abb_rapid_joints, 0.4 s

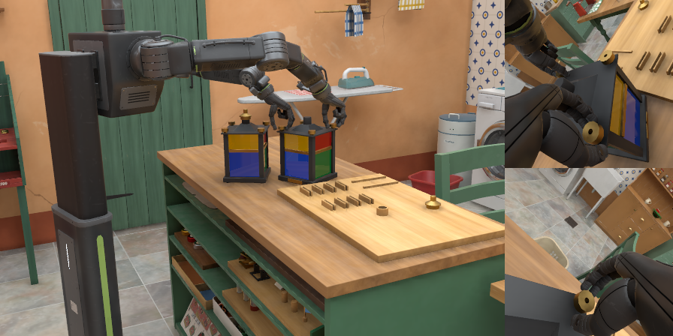R joints 95 32 -117 62 73 -47 59, 701 -270 193, -2 -1 -100, 96 -26 -2, 29, tips 11 18 104, 19 60 105, 6 60 105, -8 33 53, -18 33 47. L joints 80 -1 -92 69 60 -54 37, 558 -164 192, -1 1 -100, -75 67 2, 27, tips 13 -19 104, 20 -59 105, 5 -60 105, -8 -33 54, -18 -34 48. Torso joints 857. Base. Camera -747 -1564 572, 62 74 -26, 76 -65 -3
T_ROB_R: MoveAbsJ [94.6,32.2,-117.5,62.3,72.7,-46.8,59.4], vmax, fine, tool0;
T_ROB_R: g_MoveTo 28.9;
T_ROB_R: Set_thumb [11.2,18.4,104.5];
T_ROB_R: Set_index [19.5,59.9,105.0];
T_ROB_R: Set_middle [5.6,59.9,104.9];
T_ROB_R: Set_ring [-7.9,33.4,52.6];
T_ROB_R: Set_little [-18.1,33.0,47.4];
T_ROB_L: MoveAbsJ [80.1,-1.4,-92.1,69.0,60.4,-54.3,37.0], vmax, fine, tool0;
T_ROB_L: g_MoveTo 27.4;
T_ROB_L: Set_thumb [13.1,-19.5,104.2];
T_ROB_L: Set_index [19.9,-59.3,105.4];
T_ROB_L: Set_middle [5.4,-59.7,105.4];
T_ROB_L: Set_ring [-8.1,-33.4,53.6];
T_ROB_L: Set_little [-18.2,-33.8,47.8];
Set_torso [857.0];
Set_base [0.0,0.0,0.0];

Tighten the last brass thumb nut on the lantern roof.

T_ROB_R: MoveAbsJ [83.1,34.1,-94.3,45.2,109.2,-46.8,-30.2], vmax, fine, tool0;
T_ROB_R: g_MoveTo 16.9;
T_ROB_R: Set_thumb [13.0,25.9,104.5];
T_ROB_R: Set_index [19.5,54.6,105.0];
T_ROB_R: Set_middle [5.6,54.0,104.9];
T_ROB_R: Set_ring [-7.9,33.4,55.4];
T_ROB_R: Set_little [-18.0,33.0,50.2];
T_ROB_L: MoveAbsJ [79.5,-13.3,-92.6,61.3,43.7,-80.9,86.9], vmax, fine, tool0;
T_ROB_L: g_MoveTo 15.8;
T_ROB_L: Set_thumb [12.4,-25.1,104.2];
T_ROB_L: Set_index [19.9,-52.3,105.4];
T_ROB_L: Set_middle [5.4,-52.2,105.4];
T_ROB_L: Set_ring [-8.1,-33.4,55.9];
T_ROB_L: Set_little [-18.2,-32.8,49.6];
Set_base [0.0,-0.2,0.0];
